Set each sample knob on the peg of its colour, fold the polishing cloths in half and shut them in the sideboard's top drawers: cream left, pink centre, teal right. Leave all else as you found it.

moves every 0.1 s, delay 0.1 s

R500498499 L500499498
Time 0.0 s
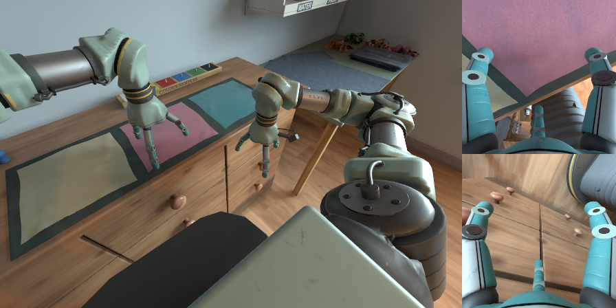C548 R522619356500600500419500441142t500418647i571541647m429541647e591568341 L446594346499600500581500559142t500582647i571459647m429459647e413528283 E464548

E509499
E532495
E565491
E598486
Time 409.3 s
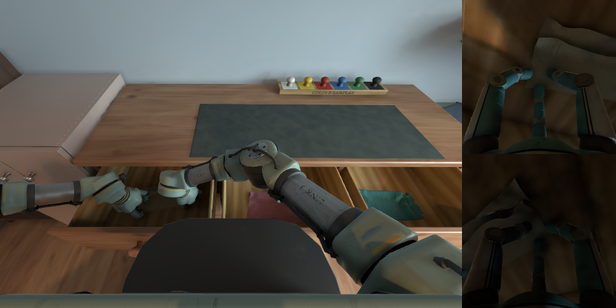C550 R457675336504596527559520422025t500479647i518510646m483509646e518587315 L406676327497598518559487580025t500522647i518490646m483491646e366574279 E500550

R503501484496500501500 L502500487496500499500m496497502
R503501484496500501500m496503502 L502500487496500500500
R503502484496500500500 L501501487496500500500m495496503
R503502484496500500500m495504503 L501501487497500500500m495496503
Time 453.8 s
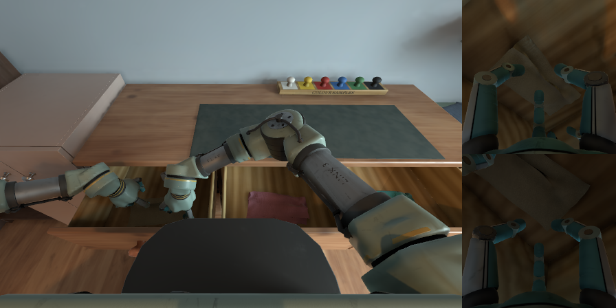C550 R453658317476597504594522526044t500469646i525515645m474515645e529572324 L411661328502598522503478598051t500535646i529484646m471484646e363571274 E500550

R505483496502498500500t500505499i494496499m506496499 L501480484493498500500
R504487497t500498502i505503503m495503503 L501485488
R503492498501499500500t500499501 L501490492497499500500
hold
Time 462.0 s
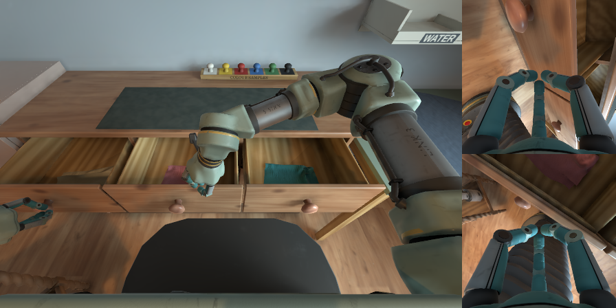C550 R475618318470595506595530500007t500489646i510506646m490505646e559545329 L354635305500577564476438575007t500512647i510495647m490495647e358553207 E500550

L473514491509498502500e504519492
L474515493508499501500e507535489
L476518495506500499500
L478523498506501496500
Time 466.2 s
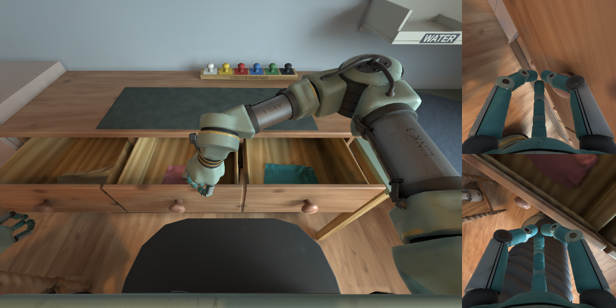C550 R475618318470595506595530500007t500489646i510506646m490505646e560545329 L323656305475565572494425566007t500512647i510495647m490495647e353555234 E500550

L517501491510502498500e500506509
L516500490509502498500e500506507
L515499491508502498500e500507506
L513498492507502499500e499505505
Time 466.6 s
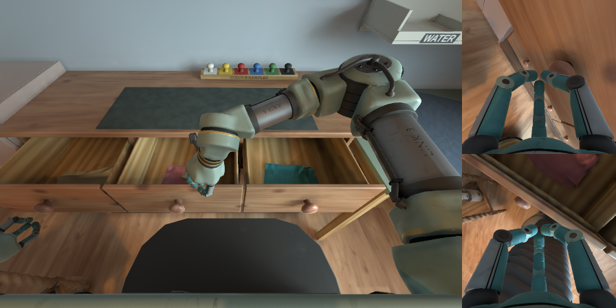C550 R475618318470595506595530500007t500489646i510506646m490505646e560545329 L328656303478557579494418557007t500512647i510495647m490495647e353556236 E500550

L510497493506502499500e500505505
L508497494505501499500
L506497496504501499500
L504498497
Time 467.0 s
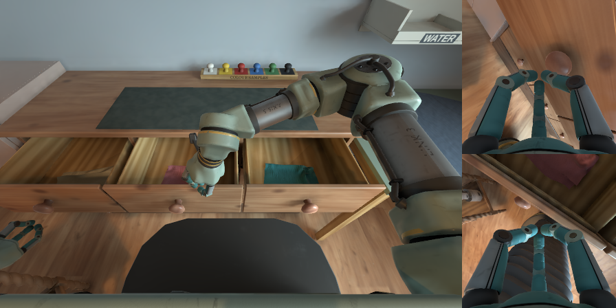C550 R475618318470595506595530500007t500489646i510506646m490505646e560545329 L332656301480552583493415552007t500512647i510495647m490495647e353557237 E500550

hold
hold
hold
L501499502
L501500506
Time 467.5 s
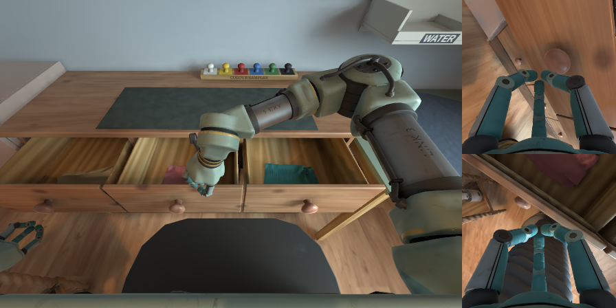C550 R475618318470595506595530500007t500489646i510506646m490505646e560545329 L333656300481550584493414550007t500512647i510495647m490495647e353558237 E500550

L501501510501500500500
L501501513
L501501514
L501501515501500501500
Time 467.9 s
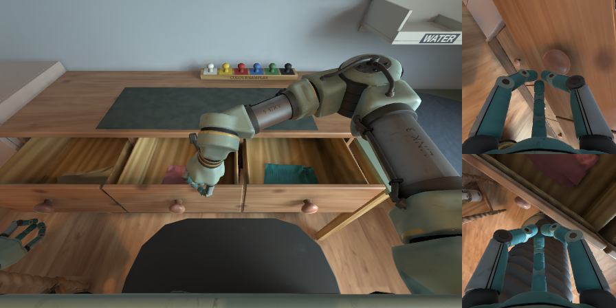C550 R475618318470595506595530500007t500489646i510506646m490505646e559545329 L333657303481550585493413550007t500512647i510495647m490495647e353559239 E500550

L501500514
L501499513
L501498513501500500500
L501498514
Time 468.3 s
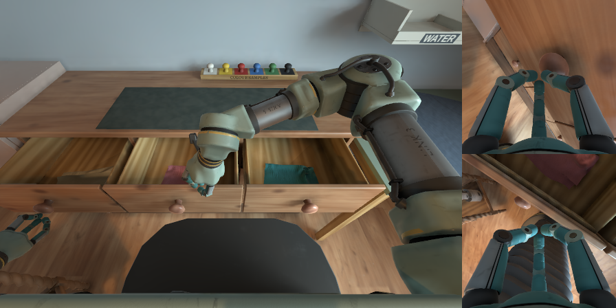C550 R475618318470595506595530500007t500489646i510506646m490505646e560545329 L333657308481549585494413549007t500512647i510495647m490495647e353561241 E500550

L501498516
L501499520501500500500
L502499525t500506503
L502499528502500501500t500507504
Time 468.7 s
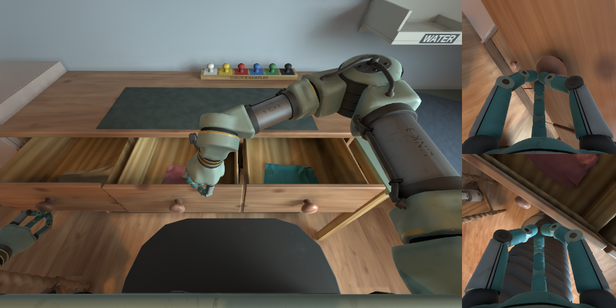C550 R475618319470595506595530500007t500489646i510506646m490505646e559545329 L332657312481549585493413548004t500507644i510495647m490495647e353562243 E500550

L501499531t500508504
L501498533t500509504
L501498535502500500500t500509504
L501497536t500509504
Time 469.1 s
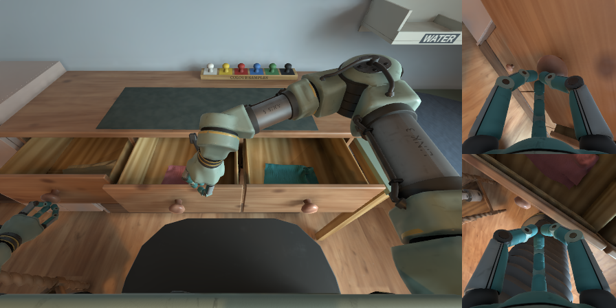C550 R475618319470595506595530500007t500489646i510506646m490505646e559545329 L333658321481548586494412547005t500509645i510495647m490495647e354564246 E500550

L501497536503500500500t500510504
L501496536t500510504
L501496537503500501500
L501496536t500511505
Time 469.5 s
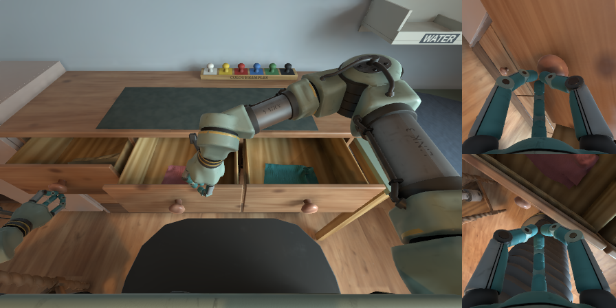C550 R475618318470595506595530500007t500489646i510506646m490505646e560545329 L333658332481546587494411546005t500509645i510495647m490495647e355568251 E500550

L501496536
L500496535502500501500t500512505
L501496535503500501500
L501496533
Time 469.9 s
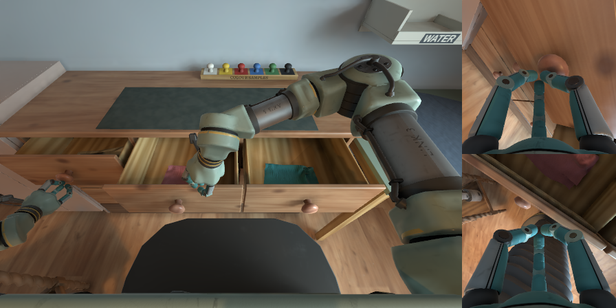C550 R475618318470595506595530500007t500489646i510506646m490505646e560545329 L333658342481545587494411545006t500511646i510495647m490495647e357571256 E500550

L501496531t500512504
L501496529502500500500
L501495526
L501495524502500500500
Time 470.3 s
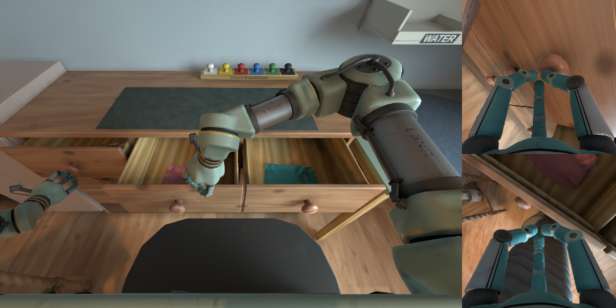C550 R475618318470595506595530500007t500489646i510506646m490505646e560545328 L333658352480543588495410543007t500512647i510495647m490495647e359575262 E500550

L501495521
L501496518
L501496515502500501500t500509503
L501496513
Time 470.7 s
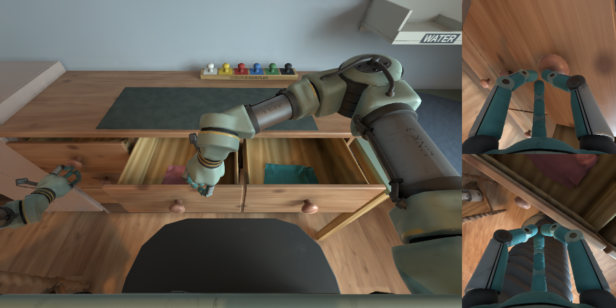C550 R475618318470595506595530500007t500489646i510506646m490505646e560545328 L333658358481542588495410542008t500513647i510495647m490495647e361577266 E500550

L501496511
L501496508t500508503
hold
hold
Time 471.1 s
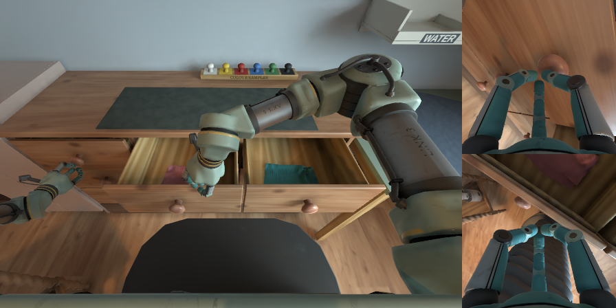C550 R475618318470595506595530500007t500489646i510506646m490505646e560545328 L332658361481541589495409541008t500513647i510495647m490495647e362579268 E500550

hold
L502496502
Lt500507503
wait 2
L501496502t500507503
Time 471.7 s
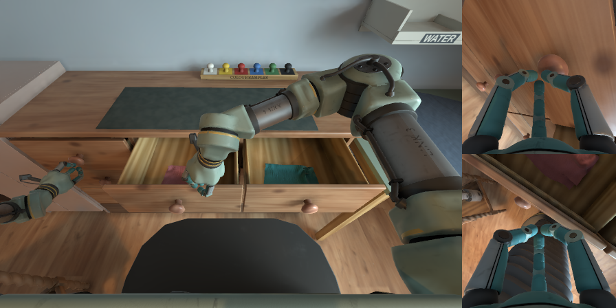C550 R475618318470595506595530500007t500489646i510506646m490505646e560545328 L332658362480541589495409541007t500512647i510495647m490495647e362579268 E500550

L501496503
L501496504t500507503
Lt500507503
L502497503
L502497503t500507503
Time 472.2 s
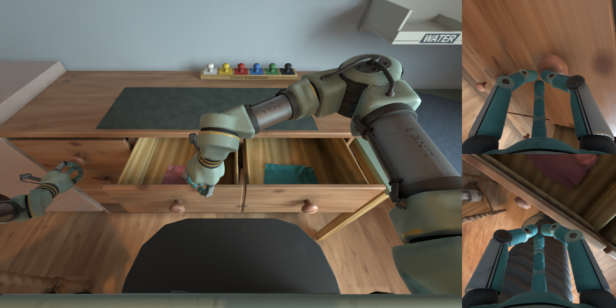C550 R475618318470595506595530500007t500489646i510506646m490505646e559545328 L332658362480541589495409541007t500512646i510495647m490495647e362579269 E500550

hold
L501497503t500506503
L501497503
L501497504
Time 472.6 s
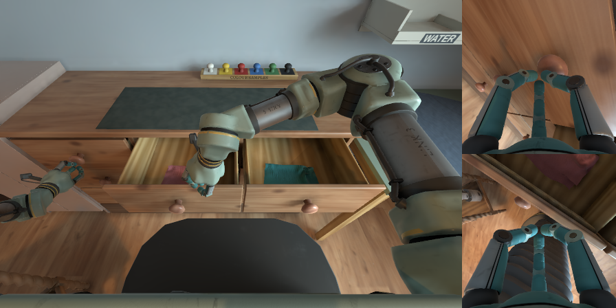C550 R475618318470595506595530500007t500489646i510506646m490505646e559545328 L332658363480541589495409541007t500512647i510495647m490495647e363579269 E500550

hold
Lt500506502
L502497503
hold
L502497503
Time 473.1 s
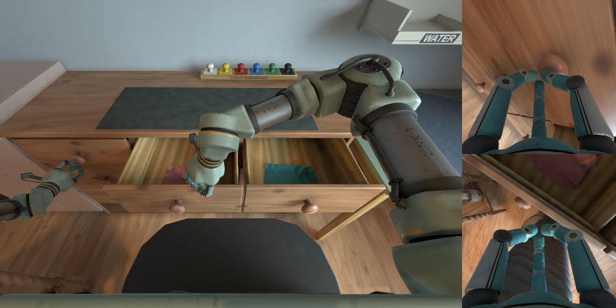C550 R475618318470595506595530500007t500489646i510506646m490505646e559545328 L332658364480541589495409541007t500512646i510495647m490495647e363579270 E500550

L502497503
L502497504
hold
hold
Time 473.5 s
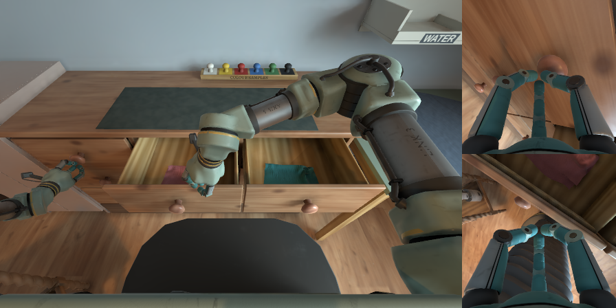C550 R475618318470595506595530500007t500489646i510506646m490505646e559545328 L332658364480541589495409541007t500511646i510495647m490495647e363580270 E500550

L502497503
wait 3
L502497502
L502497504
L501497506
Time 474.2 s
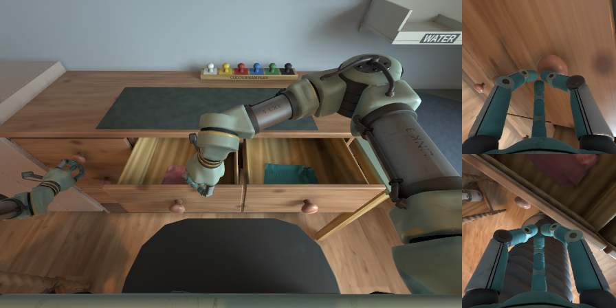C550 R475618318470595506595530500007t500489646i510506646m490505646e559545328 L332658365480541589495409541007t500511646i510495647m490495647e363580270 E500550

L502497506
L502497506
L502497505
L502497505
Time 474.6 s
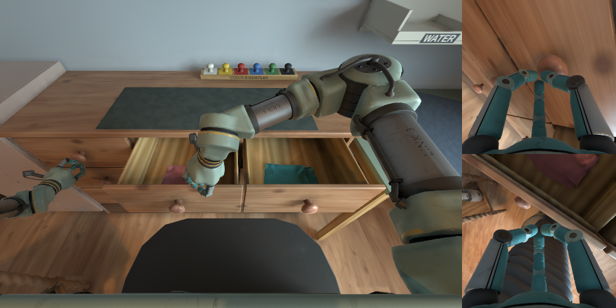C550 R475618318470595506595530500007t500489646i510506646m490505646e559545328 L332658366480541589495409541007t500511646i510495647m490495647e364580271 E500550

hold
L502497505t500507503
hold
L502497505
L502498505t500508504
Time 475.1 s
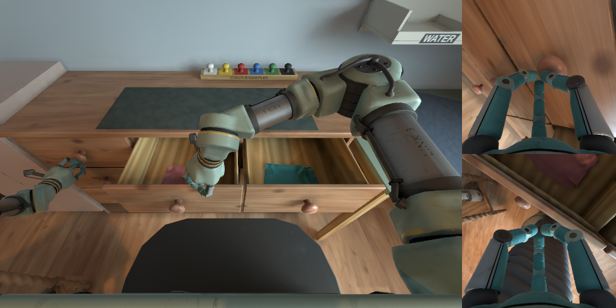C550 R475618318470595506595530500007t500489646i510506646m490505646e559545329 L332657367480541589496409541006t500510645i510495647m490495647e364581272 E500550

hold
L502498505t500509505
Lt500510505
Lt500511505
L502498505
Lt500512505
Lt500513506
hold
Lt500514506
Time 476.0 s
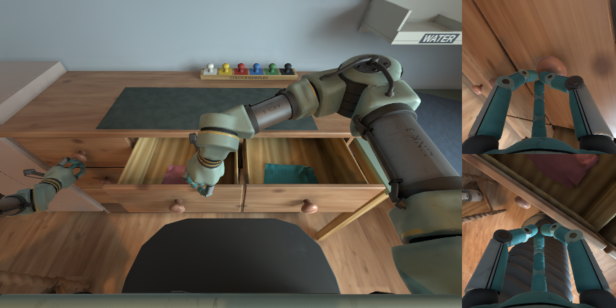C550 R475618319470595506595530500007t500489646i510506646m490505646e559545329 L332657368480541589496409541005t500509645i510495647m490495647e364581273 E500550

hold
Lt500515506
R503499500 L502498503
R507499500499501501500 L503498499t500516506
R516498501497503503500 L504497491501500499500
R528497502496506506500 L507496480t500515505
R540496503494509509500 L511493468501500498500
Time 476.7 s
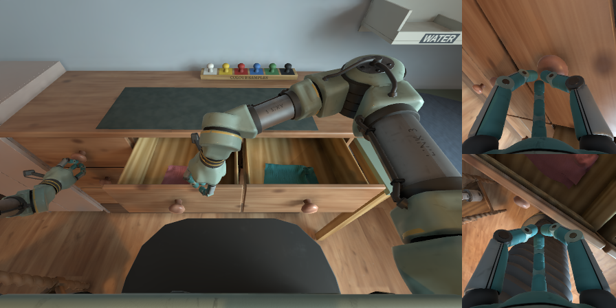C550 R477618318469595506595531499007t500489646i510506646m490505646e562546328 L333658366481541589495409541007t500513647i510495647m490495647e364580271 E500550

R549495504493511511500 L517492458502501497500t500507502
R554495504492511512500 L522492452502502496500t500492498
R556496504491512512500 L527493453503504495500t500489496
R557497504490512512500 L530493454503504495500t500490496
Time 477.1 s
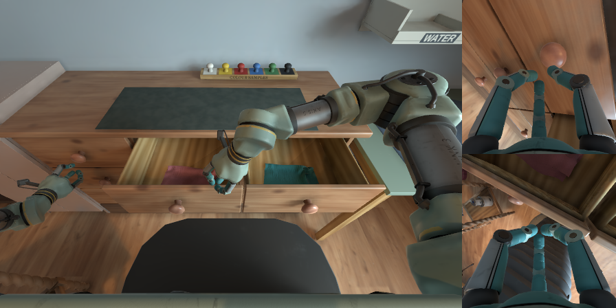C550 R490617320459591503590541486007t500489646i510506646m490505646e583551324 L336656355482540590493408540014t500523651i510495647m490495647e359575262 E500550

R557497505490512512500 L532493455503504495500t500495498
R558496505491512512500 L532493455503504495500
R557495505491512512500 L532494454503504495500
R557497504491512512500 L532495454503504494500
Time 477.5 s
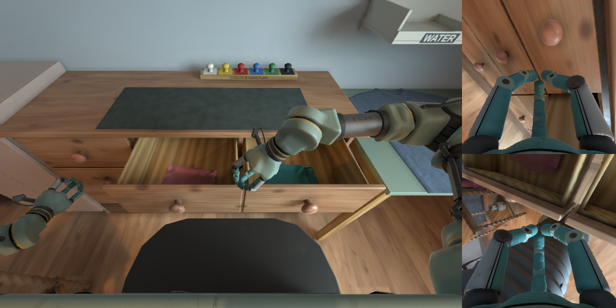C550 R508616321448585499581550470007t500489646i510506646m490505646e607557311 L346654340488538592489408537008t500513647i510495647m490495647e355570252 E500550

R555500502491512512500 L532495455503504495500
R552503499493512511500 L533495457503504495500
R547506496497512511500 L535495460503504495500
R541509492502512511500 L538495463502505494500
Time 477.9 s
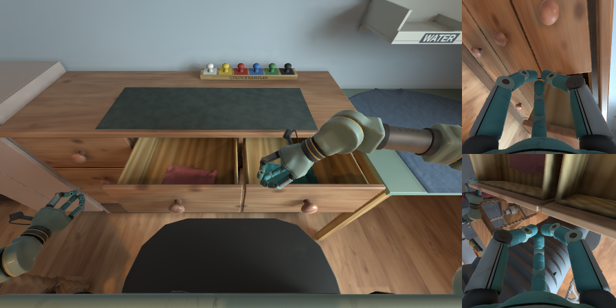C550 R525615323437577499569556454007t500489646i510506646m490505646e625561293 L356653326494536593485407535007t500512647i510495647m490495647e354567246 E500550

R535511489507512510500 L542496467501506494500
R530512486511512509500 L545496472500506494500
R527514483513511509500 L548497477500507495500
R526516481513511509500 L550498481500507495500
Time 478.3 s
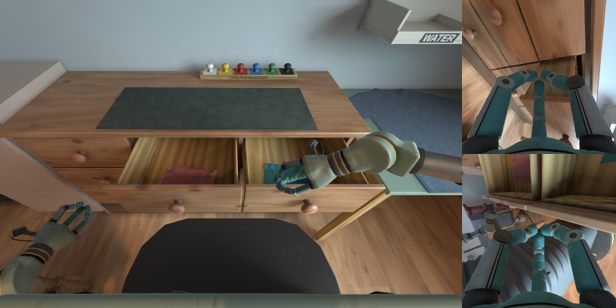C550 R536619321429569512555566449007t500488646i510506646m490505646e635564275 L369652315501535594481408535007t500512647i510495647m490495647e353565243 E500550

R525518480513511509500 L551498483500507495500
R525519480513512509500 L551499484499507494500
R524519480513512509500 L551498484499507494500e502512506
R523519480513511509500 L551499485499507494500e503513509
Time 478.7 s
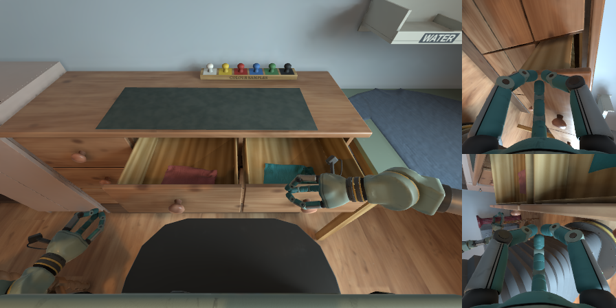C550 R544624315425559531542578453007t500488646i510506646m490505646e640564258 L385652309510535593479409537007t500512647i510495647m490495647e353567244 E500550

R522518480512510509500 L549499487500506495500
R522518481512510508500 L548500489500506495500
R522518482512511508500 L549501491500507496500
R523519482513512508500 L551502492499509496500
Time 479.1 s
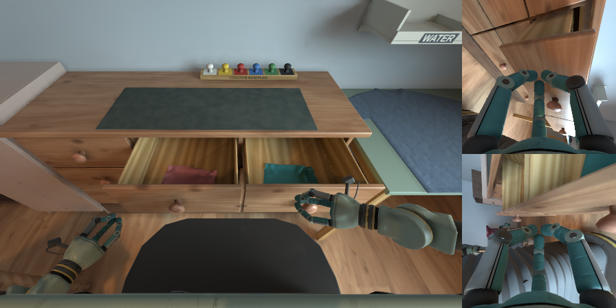C550 R551630310425546547529587460007t500488646i510506646m490505646e642563249 L402652305519535592476411539007t500512647i510495647m490495647e354572247 E500550

R523519483513512509500 L553502495498510497500
R521520483514512509500 L554503498498511498500
R519520485513511509500e496524499 L553504500498512499500e509521519
R518523487511512507500 L553504502498512499500e511522522
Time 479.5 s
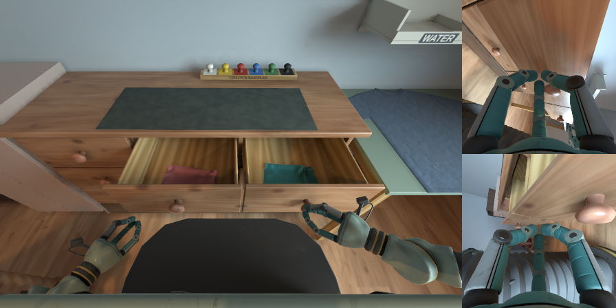C550 R559637305428531562515594470007t500488646i510506646m490505646e642566246 L419653303529536589477413543007t500512647i510495647m490495647e357579250 E500550

R518530489505513502500 L552505502498512499500
R517537492499514497500 L551505503498512499500
R515539496495514494500 L548504503498511499500
R511536500493512494500 L542504502499510499500
